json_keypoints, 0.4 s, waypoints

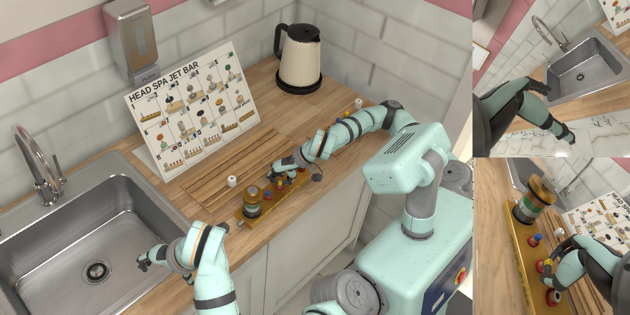R 485 -7 42, 4 3 -100, 80 60 5, 3, tips 15 27 90, 15 48 92, 6 37 53. L 356 479 272, 0 1 -100, -91 -42 -1, 81, tips 13 10 103, 18 -89 104, 3 -90 105. Base. Camera -89 690 1118, 50 -46 -73, -68 -73 -1
{"right": {"points": [480.3, -11.1, 161.8, 476.1, -14.3, 41.4, 494.8, -0.3, 42.6], "thumb": [15.3, 26.9, 90.4], "index": [15.4, 48.3, 92.1], "middle": [5.6, 37.5, 52.9]}, "left": {"points": [355.3, 478.0, 391.9, 310.2, 457.6, 271.6, 401.5, 499.8, 272.3], "thumb": [12.7, 10.3, 103.3], "index": [17.8, -89.0, 104.3], "middle": [3.4, -89.5, 105.2]}, "base": [0.0, 0.0, 0.000]}

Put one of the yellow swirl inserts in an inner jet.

{"right": {"points": [480.4, -11.6, 160.8, 474.8, -15.9, 40.3, 496.3, 0.2, 41.7], "thumb": [15.3, 24.8, 90.4], "index": [14.9, 51.1, 92.3], "middle": [5.6, 37.5, 52.8]}, "left": {"points": [355.5, 478.1, 391.8, 310.4, 457.8, 271.5, 401.7, 500.0, 272.2]}, "base": [0.5, 0.4, 0.000]}
